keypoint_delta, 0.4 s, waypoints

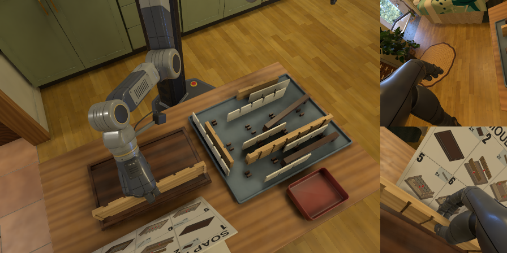R -138 645 193, 1 100 -1, 40 -1 -92, 11, tips 16 34 124, 24 59 125, 7 60 125, -10 43 56, -22 42 51. L 392 493 787, 0 100 0, -83 0 55, 96, tips 15 12 123, 21 -106 124, 4 -106 125, -13 -107 122, -28 -104 102. Base. Camera 759, -4 86 51, 100 5 0

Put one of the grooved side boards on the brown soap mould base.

R500519498503500489494500509t502521492i497490497m499490495r500499500l500500500 L500500501501500499501500499 B500500500
